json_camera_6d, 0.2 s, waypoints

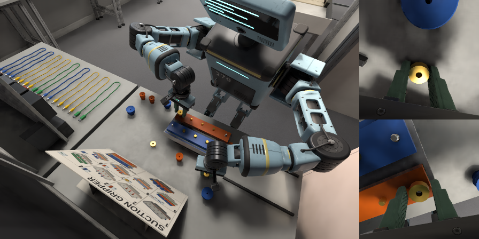R 4 -34 778, -3 58 82, -78 -53 34, 35. L 116 234 715, -3 57 82, -97 -21 11, 27. Base. Camera 729, 3 -58 -82
{"right": {"position": [0.004, -0.034, 0.778], "rotation": [-0.626, 0.625, -0.467, -0.779, -0.527, 0.339], "gripper": 0.035}, "left": {"position": [0.116, 0.234, 0.715], "rotation": [-0.231, 0.795, -0.561, -0.972, -0.206, 0.108], "gripper": 0.027}, "base": [0.000, 0.000, 0.000]}

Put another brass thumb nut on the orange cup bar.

{"right": {"position": [0.004, -0.034, 0.778], "rotation": [-0.625, 0.625, -0.467, -0.780, -0.527, 0.338], "gripper": 0.040}, "left": {"position": [0.116, 0.234, 0.715], "rotation": [-0.232, 0.794, -0.562, -0.972, -0.207, 0.108], "gripper": 0.016}, "base": [0.000, 0.000, 0.000]}
